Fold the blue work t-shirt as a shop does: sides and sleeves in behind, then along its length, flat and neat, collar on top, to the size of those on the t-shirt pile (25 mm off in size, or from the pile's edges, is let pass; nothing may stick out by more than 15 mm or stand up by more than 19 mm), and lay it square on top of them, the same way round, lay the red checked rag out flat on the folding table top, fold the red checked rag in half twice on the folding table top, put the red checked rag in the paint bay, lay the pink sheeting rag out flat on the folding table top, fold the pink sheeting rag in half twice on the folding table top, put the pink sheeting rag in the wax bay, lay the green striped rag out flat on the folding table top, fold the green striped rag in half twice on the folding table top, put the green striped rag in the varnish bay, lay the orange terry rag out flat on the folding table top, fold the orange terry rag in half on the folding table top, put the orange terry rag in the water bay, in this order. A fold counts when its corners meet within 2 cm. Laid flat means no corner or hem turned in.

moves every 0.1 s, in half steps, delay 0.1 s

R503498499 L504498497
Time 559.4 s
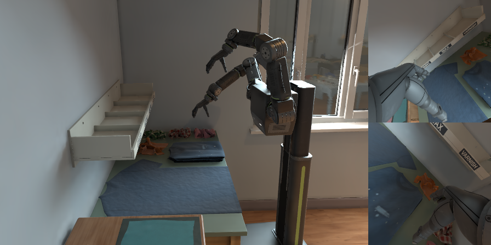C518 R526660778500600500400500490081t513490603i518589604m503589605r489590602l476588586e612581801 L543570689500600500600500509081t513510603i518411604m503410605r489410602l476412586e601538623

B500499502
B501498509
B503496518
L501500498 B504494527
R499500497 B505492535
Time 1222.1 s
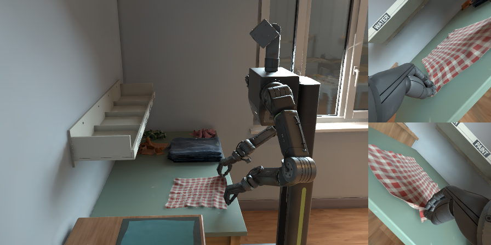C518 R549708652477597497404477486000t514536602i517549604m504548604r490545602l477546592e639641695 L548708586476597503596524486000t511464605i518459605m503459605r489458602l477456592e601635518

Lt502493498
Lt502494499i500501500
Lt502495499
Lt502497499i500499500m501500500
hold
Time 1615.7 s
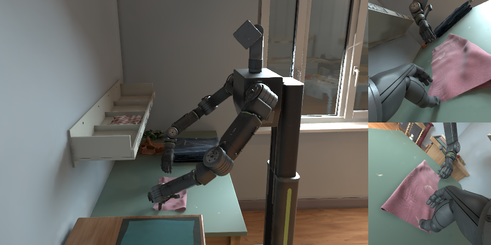C518 R477701660500600500484500401036t513515604i518564605m503564605r489564603l477566592e534627721 L464711588493596526526527407037t512486605i518436605m503437605r489436602l477434592e531635541

L501466487
L502458477t501499499
L506458468
L510464465
L510476474
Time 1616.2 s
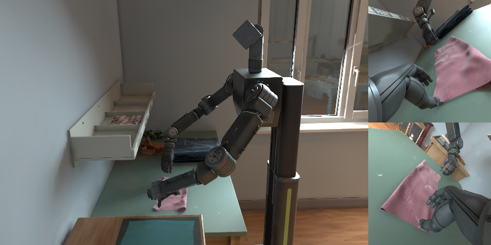C518 R477701660500600500484500401036t513515604i518564605m503564605r489564603l477566592e534627721 L464704584493596526526527407036t512485604i518436605m503437605r489436602l477434592e533632533

L508486484
L505494494
hold
hold
hold
L507498499502498501500
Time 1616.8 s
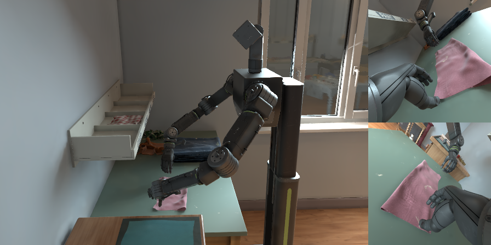C518 R477701660500600500484500401036t513515604i518564605m503564605r489564603l477566592e534627721 L465702582493596526526527407036t512485604i518436605m503437605r489436602l477434592e535631530

L514500498502494501500
L526502497504492502500
L539504496504488502500
L550508497505486503500
L557512496507484503500e554506464
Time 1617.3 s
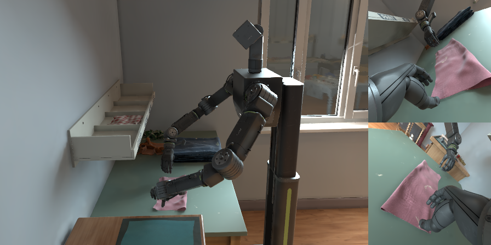C518 R477701660500600500484500401036t513515604i518564605m503564605r489564603l477566592e534627721 L470703581490596528531529410036t512485604i518436605m503437605r489436602l477434592e541632526

L561514497507482503500
L563516498507482503500
L562518500507482503500
L562520500507482503500
L557520500505484503500
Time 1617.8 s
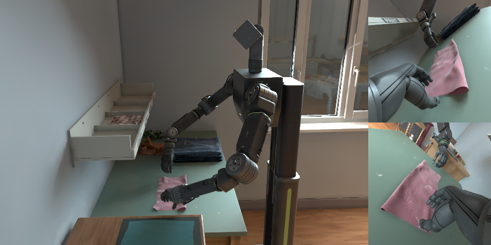C518 R477701660500600500484500401036t513515604i518564605m503564605r489564603l477566592e534627721 L482707581484594531542535416036t512485604i518436605m503437605r489436602l477434592e553634519

L550518501505486503500
L539514501504490502500
L529510500
L516504499502496501500
L509502500
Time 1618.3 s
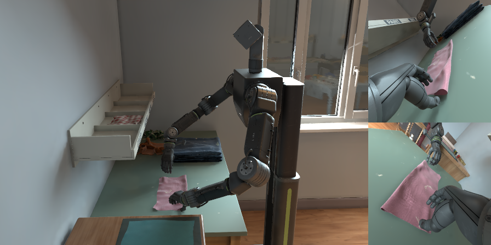C518 R477701660500600500484500401036t513515604i518564605m503564605r489564603l477566592e534627721 L490710581481593532547537420036t512485604i518436605m503437605r489436602l477434592e561636518

hold
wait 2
L506500505
L509500509
L512502512
L510502516
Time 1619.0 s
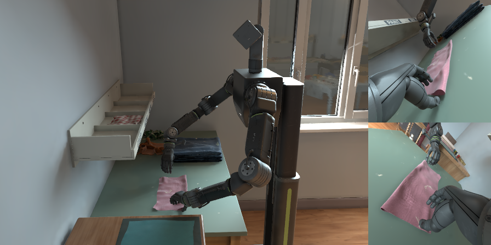C518 R477701660500600500484500401036t513515604i518564605m503564605r489564603l477566592e534627721 L491710582480593532548537420036t512485604i518436605m503437605r489436602l477434592e562636519

L509502518
L507502519
L505500518
L503500517
L500500515
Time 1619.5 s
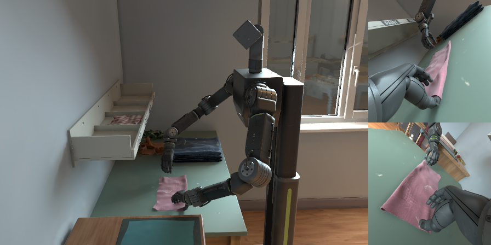C518 R477701660500600500484500401036t513515604i518564605m503564605r489564603l477566592e534627721 L492710585480593532548537420036t512485604i518436605m503437605r489436602l477434592e562637519

L500500513
hold
hold
L502498501
hold
